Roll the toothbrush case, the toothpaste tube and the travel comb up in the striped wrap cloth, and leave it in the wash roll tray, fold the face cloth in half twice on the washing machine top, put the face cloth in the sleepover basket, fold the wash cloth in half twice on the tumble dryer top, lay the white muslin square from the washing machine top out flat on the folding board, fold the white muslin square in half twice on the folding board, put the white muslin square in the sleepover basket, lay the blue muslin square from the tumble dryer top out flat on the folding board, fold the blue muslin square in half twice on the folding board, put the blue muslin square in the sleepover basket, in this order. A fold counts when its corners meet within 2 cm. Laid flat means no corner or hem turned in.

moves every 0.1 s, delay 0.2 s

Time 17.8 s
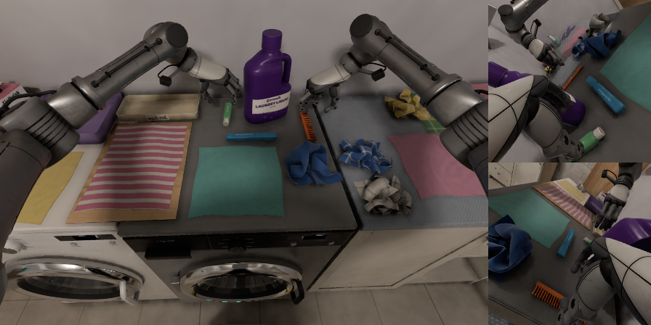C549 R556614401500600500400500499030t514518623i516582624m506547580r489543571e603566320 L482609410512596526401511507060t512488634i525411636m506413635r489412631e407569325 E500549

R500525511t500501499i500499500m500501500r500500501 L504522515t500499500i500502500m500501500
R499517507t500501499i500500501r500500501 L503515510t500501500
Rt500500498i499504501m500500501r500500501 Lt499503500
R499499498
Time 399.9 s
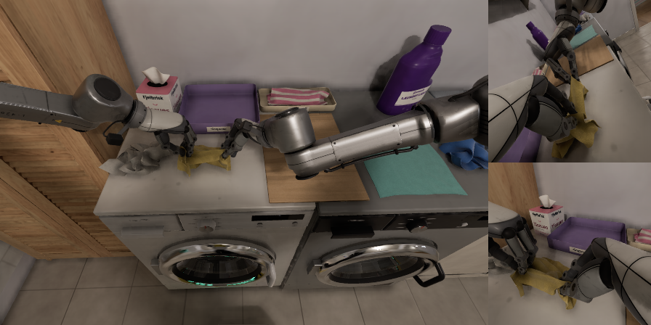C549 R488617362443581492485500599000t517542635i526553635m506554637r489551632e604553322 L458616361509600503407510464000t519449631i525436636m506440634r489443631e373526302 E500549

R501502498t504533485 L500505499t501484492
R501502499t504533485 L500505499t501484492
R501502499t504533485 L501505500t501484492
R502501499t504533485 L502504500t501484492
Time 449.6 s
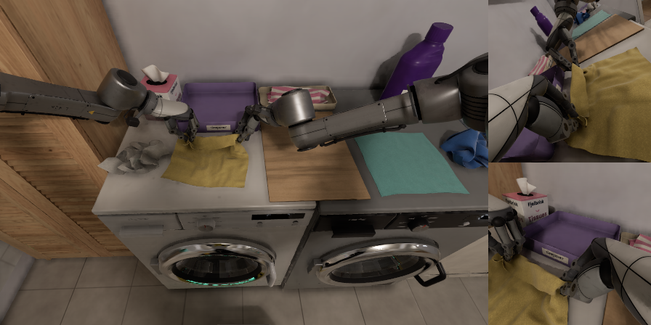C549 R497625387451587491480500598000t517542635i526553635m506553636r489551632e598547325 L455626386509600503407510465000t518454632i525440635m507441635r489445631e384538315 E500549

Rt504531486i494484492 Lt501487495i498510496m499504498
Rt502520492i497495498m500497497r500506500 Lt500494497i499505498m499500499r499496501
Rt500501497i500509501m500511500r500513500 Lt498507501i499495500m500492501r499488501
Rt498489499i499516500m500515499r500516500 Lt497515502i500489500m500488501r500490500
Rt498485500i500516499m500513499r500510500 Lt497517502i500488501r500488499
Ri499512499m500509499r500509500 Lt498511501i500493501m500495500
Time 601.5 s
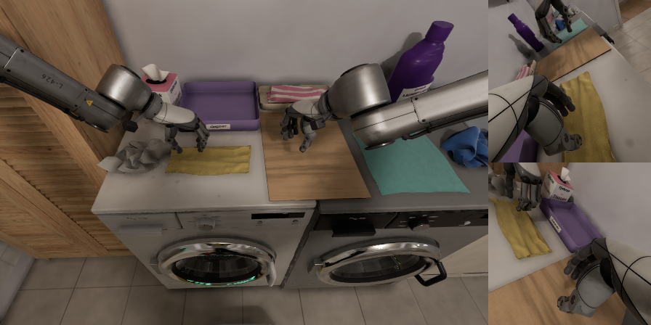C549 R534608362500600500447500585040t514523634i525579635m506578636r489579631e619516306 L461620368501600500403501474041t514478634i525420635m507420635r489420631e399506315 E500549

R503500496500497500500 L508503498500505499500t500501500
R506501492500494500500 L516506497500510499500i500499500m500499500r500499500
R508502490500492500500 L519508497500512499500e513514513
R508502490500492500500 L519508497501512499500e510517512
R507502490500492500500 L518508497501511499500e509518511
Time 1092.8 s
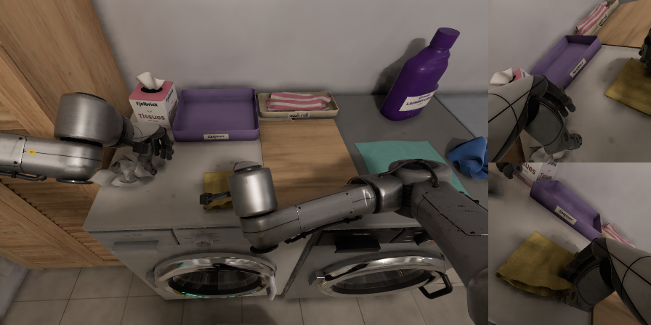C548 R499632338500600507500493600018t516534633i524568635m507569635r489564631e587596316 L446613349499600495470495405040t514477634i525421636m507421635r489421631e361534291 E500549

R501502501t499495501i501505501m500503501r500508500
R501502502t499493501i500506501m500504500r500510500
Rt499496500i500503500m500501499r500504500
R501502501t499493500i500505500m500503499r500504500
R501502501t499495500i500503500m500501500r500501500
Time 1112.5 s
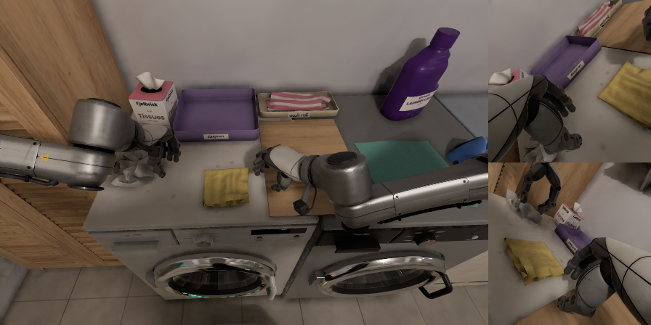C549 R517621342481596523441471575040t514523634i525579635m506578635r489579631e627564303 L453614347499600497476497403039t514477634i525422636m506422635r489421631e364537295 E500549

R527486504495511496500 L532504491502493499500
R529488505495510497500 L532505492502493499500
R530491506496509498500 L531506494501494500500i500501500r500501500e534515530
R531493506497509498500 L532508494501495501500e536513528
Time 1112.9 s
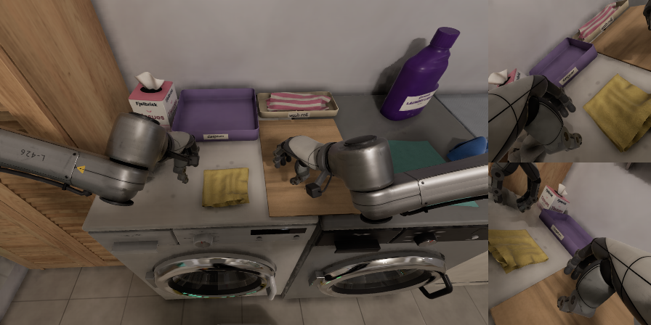C549 R529615344490598518453479586040t514523634i525579635m506578635r489579631e631553300 L466616344500600499488499401038t514476634i525422636m506422635r489421631e374544307 E500549

R531493506497509498500 L532509494501496500500t500499500m500501500e534515524
R530493506497509498500 L531509494501497500500e534517521
R529494506497509498500 L529508494501497500500e535514519
R529493506497509498500 L529508495501496500500
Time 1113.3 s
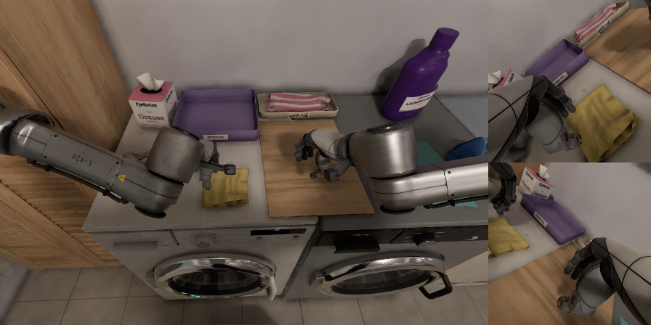C549 R542613347494599514464485592040t514523634i525579635m506578635r489579631e637546293 L479620342500600501495501400037t514476634i525423636m506423635r489422631e389551319 E500549

R529494506497508498500 L526512495501497500500
R529496507499507499500 L516519496
R527498508500506499500 L504525498
R517498505 L498519498
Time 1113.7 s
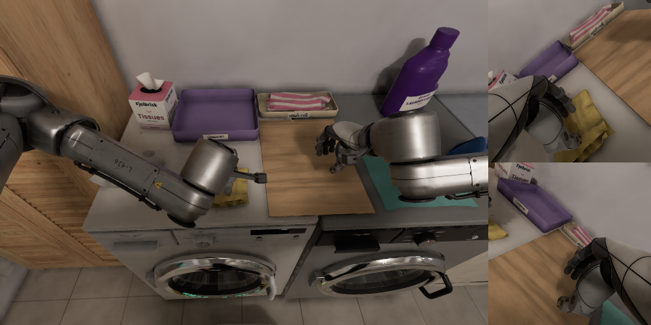C549 R555611349497599510476490596040t514523634i525579635m506578635r489579631e641540286 L491625340500600502499502400036t514476634i525423636m506423635r489422631e403558326 E500549

hold
R499499499500501500500 L499500499
L499499500500499500500
hold
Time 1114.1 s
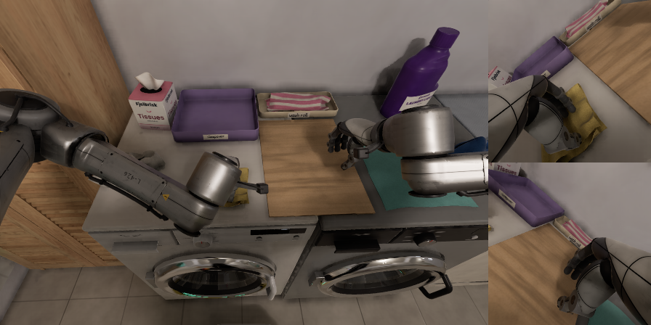C549 R561611351498599510480490597040t514523634i525579635m506578635r489579631e643538281 L491631340500600502499502400036t514475634i525423636m506423635r489422631e405564326 E500549

hold
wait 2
R498498499
R497498499
hold
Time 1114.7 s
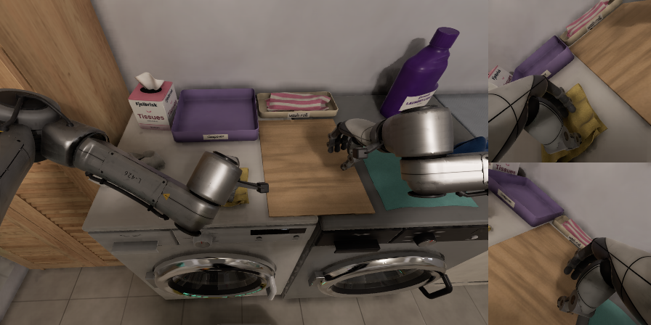C549 R561611351498600510481490598040t514523634i525579635m506578635r489579631e643538281 L491631340500600502500502400036t514476634i525423636m506423635r489422631e405564326 E500549

hold
hold
L499501499
L499502499
L499503499
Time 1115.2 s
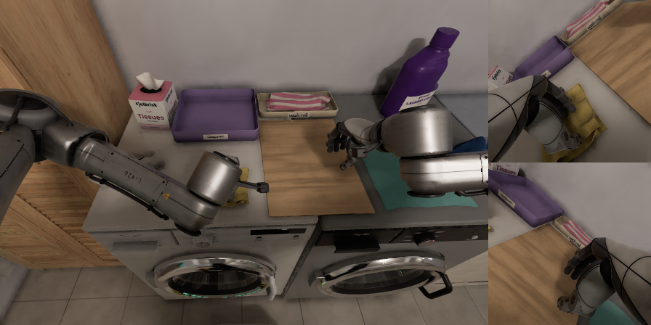C549 R560611351498599510480490598040t514523634i525579635m506578635r489579631e643538282 L491631340500600502500502400036t514476634i525423636m506423635r489422631e405564326 E500549

L499504499
hold
R499500500
L498503500
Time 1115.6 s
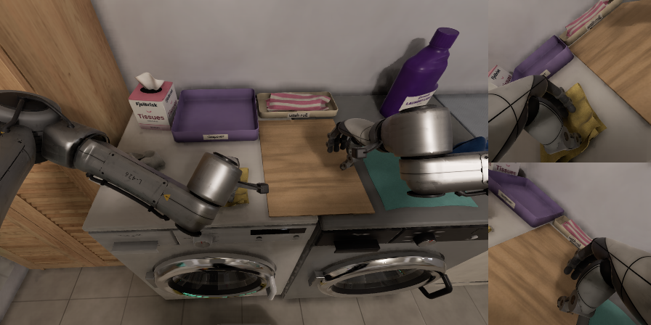C548 R560611351498599510481490598040t514523634i525579635m506578635r489579631e643538282 L491632341500600502500502400036t514475634i525423636m506423635r489422631e405565326 E500549

hold
Lt500499500i499501500
L499502499
hold
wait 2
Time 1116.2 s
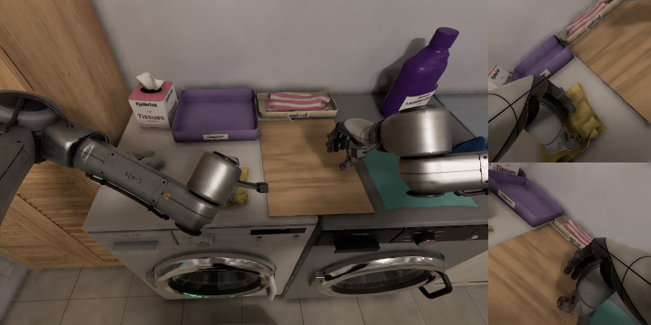C549 R560611352498599510480490598040t514523634i525579635m506578635r489579631e643538282 L491632341500600501500501400036t514476634i524424636m506423635r489422631e405564326 E500549

L499503499499500500500
Li501500500
hold
L498502499i501500499
hold
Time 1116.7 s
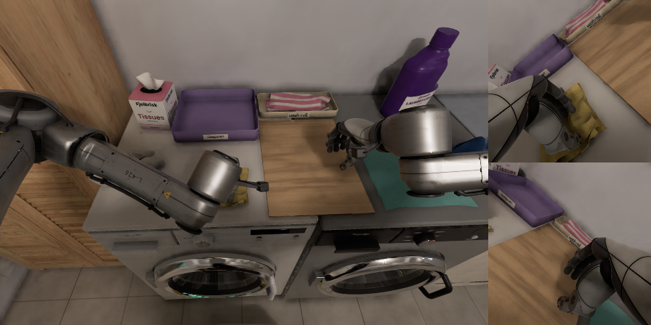C549 R560611352498599510481490598040t514523634i525579635m506578635r489579631e643538282 L491632341500600500500500400036t514476634i525424635m506423635r489422631e405564326 E500549

hold
L499503499
Lt500499500i499500501
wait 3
Lt500498500i500501500r500503500
Lt500494499i500503499m500502500r500507500
L499502500t501488497i500507498m500503499
L499502500501500500500t502482496i499510498m500505499
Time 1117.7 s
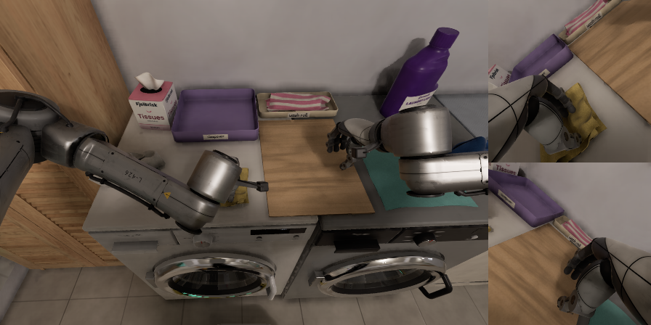C549 R560611352498599510481490598040t514523634i525579635m506578635r489579631e643538282 L491632341500600500500500400036t514476634i525424636m506423635r489423631e404564326 E500549

L499502500t501483495i499509498m500505498
L499502499t500488497i499507499m500505499r500502500
L499502499t499493498i500505499m500504499r500503500
L499501499501500500500t499496499i500504499m500503500r500503500
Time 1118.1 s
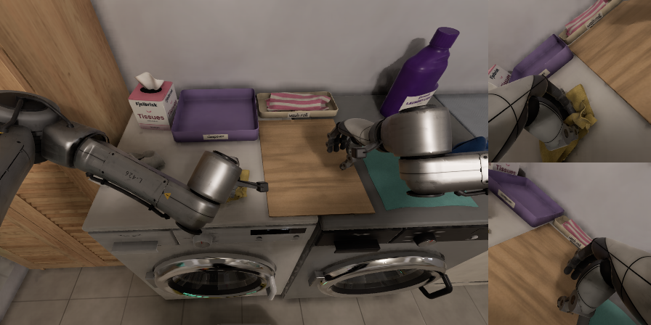C549 R560611352498600510480490598040t514523634i525579635m506578635r489579631e643538282 L491632341500600501500501400012t517459631i524433633m506428634r489429631e404565325 E500549

L499502499t499495499i500505499m500503500r500503500
L499503499t499495499m500503500r500503500
Lt499495499m500503500r500503500
L499503499501501500500t499494498i499505499m500503500
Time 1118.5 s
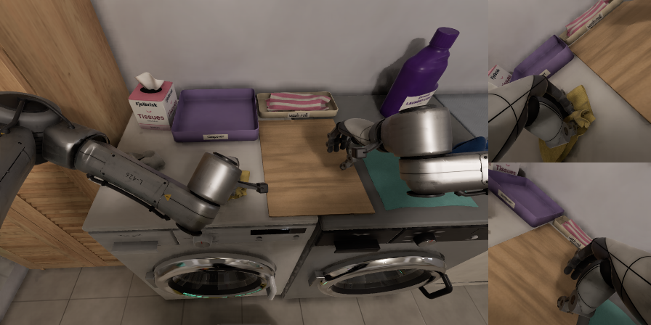C549 R560611352498599510481490598040t514523634i525579635m506578635r489579631e643538282 L491632341500600502500502400005t518455630i524436633m506432633r489433631e405565326 E500549

L499503500t499494498i499506499r500502500
L499503500500500500500t499495499i500505499r500502500
L499503499t499496499m500502500
Lt499497500i500503499r500502500
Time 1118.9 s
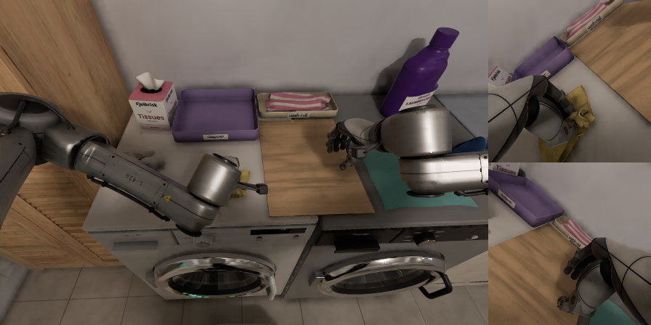C548 R560611352498599510480490598040t514523634i525579635m506578635r489579631e643538282 L491632342500600503499503400003t518455630i524437634m506435634r489436631e404565326 E500549

Lt499499501i500502500
Lt499495499i499504499m500502500
Lt500491497i499507498m500504499r500501500
Lt500490496i499508497r500501500
Lt500490497
Lt500490496r500501500
Lt500490496i499509497m500504499
Lt500490496
Lt500490497
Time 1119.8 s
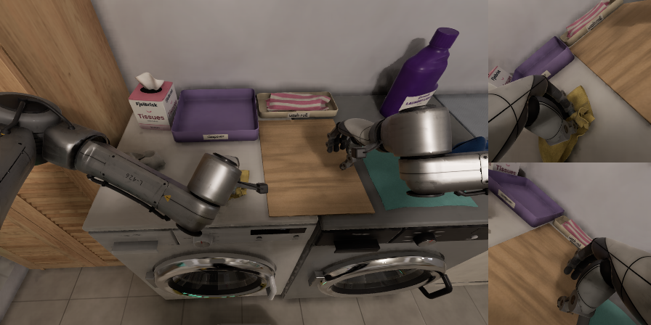C548 R560611352498599510480490598040t514523634i525579635m506578635r489579631e643538282 L491632342500600503500503400002t518455631i524437634m507437634r489440631e405565326 E500549

Lt500490496r500501500
L499495500501500500500t500489496
L498486501503500500500t500489496
L496478502505500500500t500489496
L495474503506500500500t500489496i499510497
L494473504506500500500t500489496m499504499e495482501
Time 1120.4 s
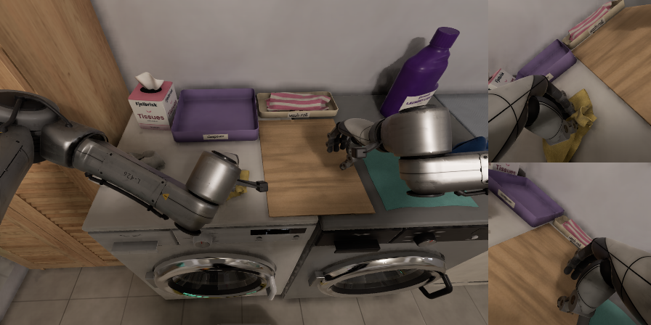C549 R560611352498600510481490598040t514523634i525579635m506578635r489579631e643538282 L491628342500600506500506400001t518455631i524437634m507437634r489441631e404564325 E500549

L493473507505500500500t500489496r500501500e494480500
L493473509505500500500t500488496i498510497e493481499
L493474509505500500500t501488495m500505498r500501500e491483498
L492476511505500500500t501488495i498511496r500501500e491485497
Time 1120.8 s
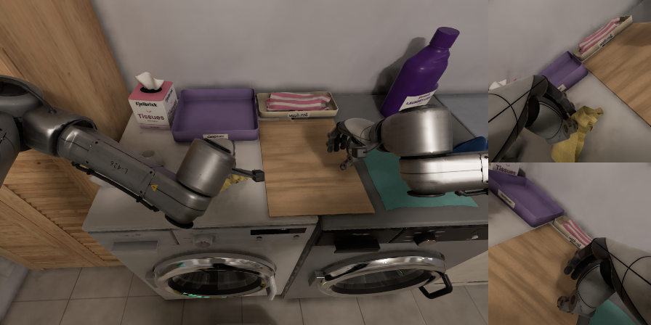C549 R560611352498599510481490598040t514523634i525579635m506578635r489579631e643538282 L488617345500599514500514401001t518455632i525438635m506438635r489441631e402557326 E500549

L491480516504500500500t501487495r500501500e490486496
L490484520504500500500t501487495e490487496
L490486522504500500500t501487495
L490487523504500500500t501487495
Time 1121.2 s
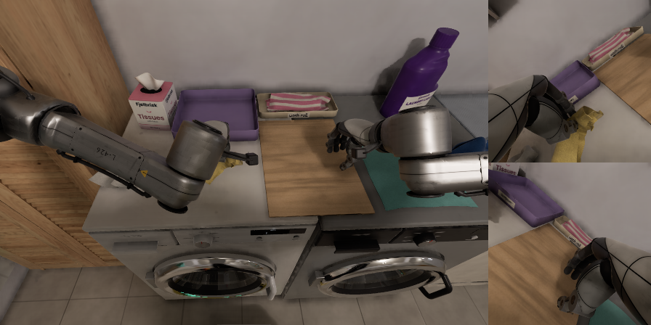C549 R560611351498600510480490598040t514523634i525579635m506578635r489579631e643538282 L485608352500598520500520402001t518455632i524438635m506438635r489442631e398551325 E500549

L490487523504500500500t501487495
L490487522504500500500t501487495
L489487522504500499500t501487495e490491494
L491490518503500499500t501487495
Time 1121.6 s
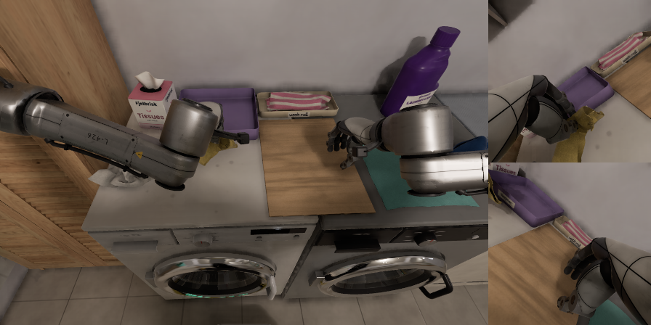C549 R561610351498599510481490598040t514523634i525579635m506578635r489579631e643538282 L482602362500597526500526403001t518455632i524438635m506438635r489442631e394546322 E500549

L495494509502500500500t501487495
Lt501487495
Lt501487495m500505498
Lt501487495i499512496
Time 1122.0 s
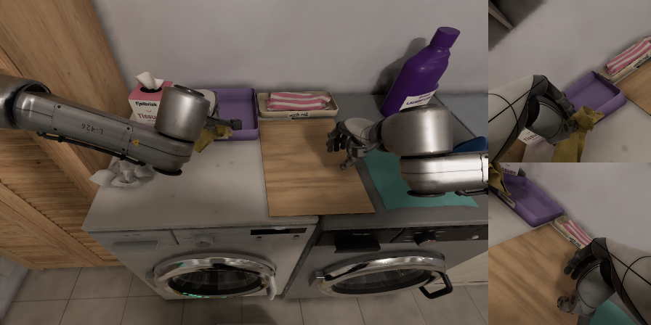C549 R561610351498600510481490598040t514523634i525579635m506578635r489579631e643538282 L479599369500596529500529404000t518455632i524438635m506438635r489442631e391543320 E500549

Lt501487495r500501500
Lt501487495
L500500498t501487495
Lt501486495
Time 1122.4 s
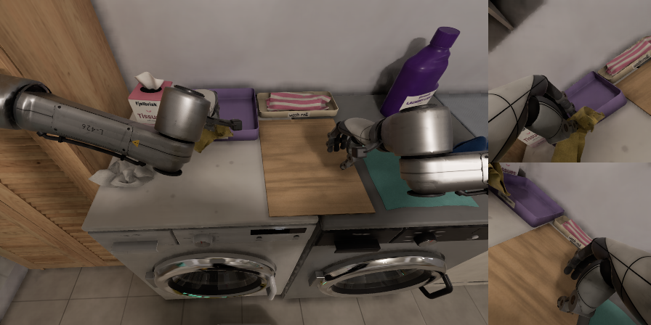C549 R560610351498600510480490598040t514523634i525579635m506578635r489579631e643538282 L479599369500596529500529404000t518455632i525438635m506438635r489443631e391543321 E500549

Lt501486495
Lt501486495
Lt501486495m500506498r500501500
Lt501486495i498512496
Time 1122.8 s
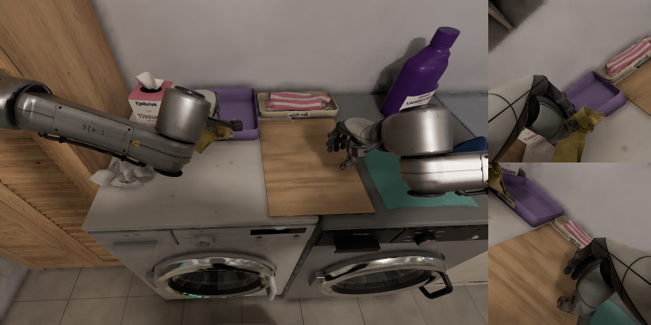C549 R560610351498599510480490598040t514523634i525579635m506578635r489579631e643538282 L479599368500596529500529404000t518455633i525438636m506438635r489443631e391543321 E500549

Lt501486494
Lt501486494i498513495m500507497r500501500
Lt501485494
Lt501485494
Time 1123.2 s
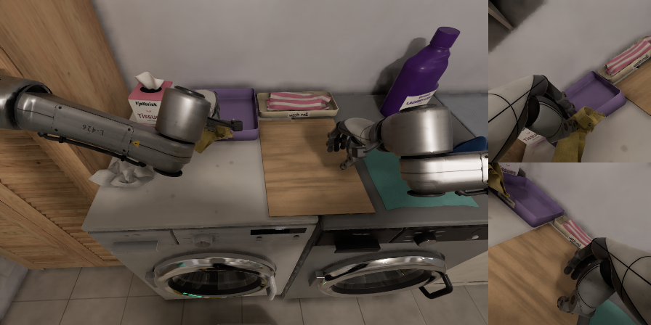C549 R561610351498599510481490598040t514523634i525579635m506578635r489579631e643538282 L479599368500596529500529404000t518454633i525438636m506438636r489444631e391543321 E500549

Lt501485494
Lt501485494
Lt501485494
Lt501485494
Lt501485494
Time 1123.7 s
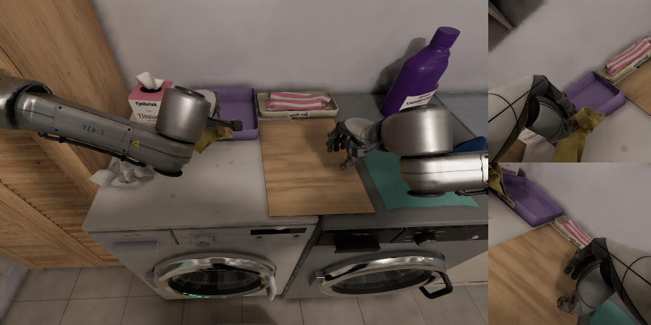C549 R561610351498600510481490598040t514523634i525579635m506578635r489579631e643538282 L479599368500596529500529404000t518455633i526438636m507438635r489445631e391543321 E500549

Lt501485494
L499499500t501485494
L496497508t501485494
L492494520502500500500t501485494
L490492526t501485494
L489492527502500500500t501485494e495496497
L489492527503500499500t501485494e496494497
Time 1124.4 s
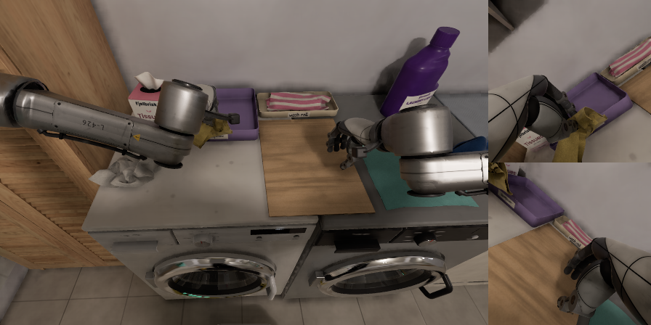C549 R560610351498599510480490598040t514523634i525579635m506578635r489579631e643538282 L477598374500595530500530405000t518455633i526438636m507438635r489445631e390543320 E500549

L490492527503500499500t501485494
L491493527t501485494
L490496528502499500500t501485494
L490499529t501485494
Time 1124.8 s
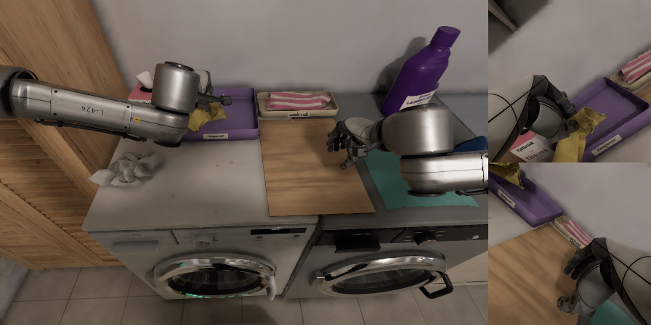C549 R561610351498599510481490598040t514523634i525579635m506578635r489579631e643538282 L473595386500595533500533405000t518455633i526438636m507438635r489445631e389540319 E500549

L491501529502500500500t501485494e504503503
L491501528t501485494e504502503
L490501528t501485494e504503503
L490501528502500499500t501485494e504505503
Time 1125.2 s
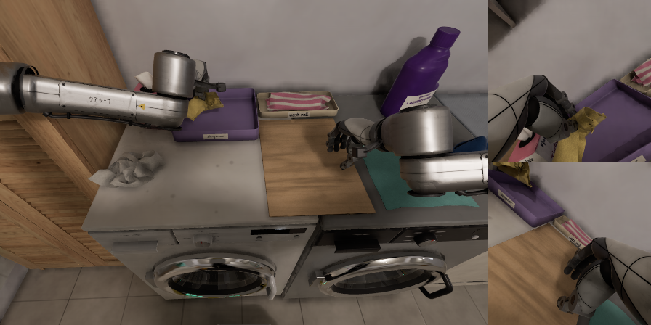C549 R561611351498600510481490598040t514523634i525579635m506578635r489579631e643538282 L470595399500594534500534406000t518455633i526438636m507438635r489445631e390541319 E500549

L490501528t501485494
L490501528502500500500t501485494
L491502528t501485494
L491505527502500500500t501485494
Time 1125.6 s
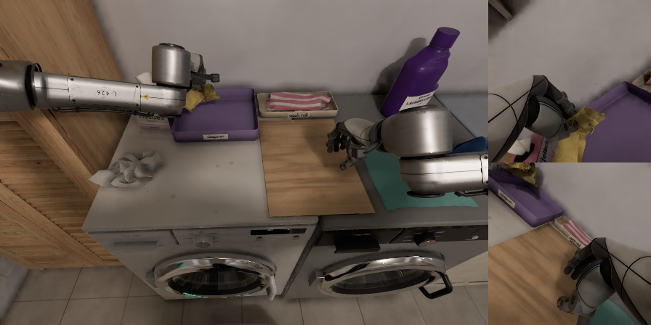C549 R561611351498600510481490598040t514523634i525579635m506578635r489579631e643538282 L466596412500594535500535406000t518455633i526438636m507438635r489445631e391542321 E500549

L491509526t501485494e511510506
L491512525502500500500t501485494e512511506
L491512525t501485494e513514507
L492515522t501485494e513516506
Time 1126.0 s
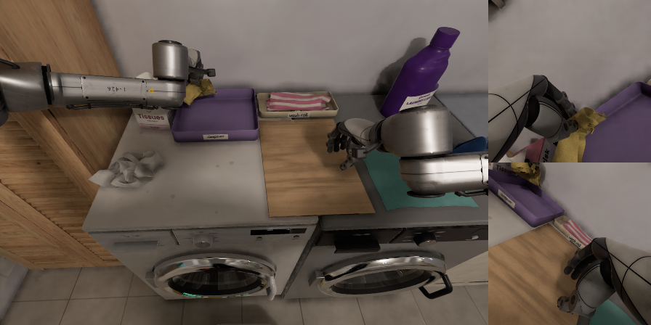C549 R561611351498599510481490598040t514523634i525579635m506578635r489579631e643538282 L462599424500593536500536407000t518455633i526438636m507438635r489445631e395545323 E500549

L493517518t501485494e513516506
L497522509499500499500t501485494e511514504
L501527500497500500500t501485494
L507526492494500500500t501485494
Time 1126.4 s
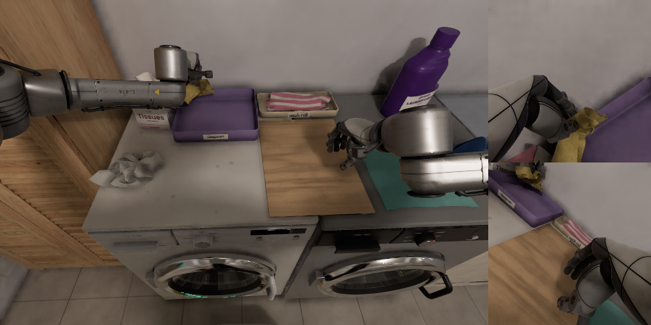C549 R561611351498600510481490598040t514523634i525579635m506578635r489579631e643538281 L459606433500593537500537407000t518455633i526438636m507438635r489445631e400550325 E500549

L511523487492500500500t501485494
L513521484490500500500t501485494
L513521484489500500500t501485494
L514521486487500500500t501485494
